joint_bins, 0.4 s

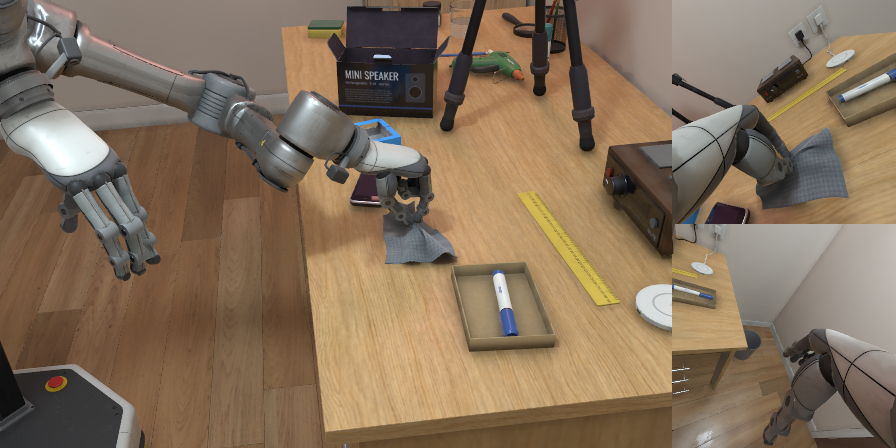R joints 108 37 -82 95 -105 79 -96, 595 53 248, 0 0 -100, 100 0 0, 104, tips 9 -10 133, 25 112 135, 7 113 135, -11 113 131. L joints 25 52 -24 100 10 -92 79, 656 529 44, 12 16 -98, -58 -79 -19, 0, tips 18 -43 132, 18 -58 133, 7 -48 68, -11 -47 60. Torso joints 605. Camera 1196 -265 656, -56 63 -54, 77 63 -6

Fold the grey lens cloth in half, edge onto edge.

128 128 128 128 128 128 128 255 128 128 128 128 128 128 128 128 128 128 128 128 127 128 124 128 117 130 131 0 128 128 128 128 128 128 128 128 128 128 128 128 128
